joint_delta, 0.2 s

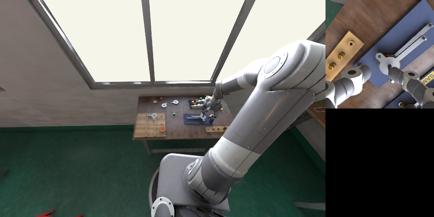R joints 32 25 18 119 -24 44 -64, 503 -130 896, 0 0 -100, 68 73 0, 26, tips 0 -26 176, 30 122 159, 0 23 178, -30 125 157. Torso joints 736. Base. Camera 14 164 1596, 59 6 -81, 10 -100 0

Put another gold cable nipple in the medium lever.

R529499517507489497413500t500500500i500503497m500499500r500500500 B500500500
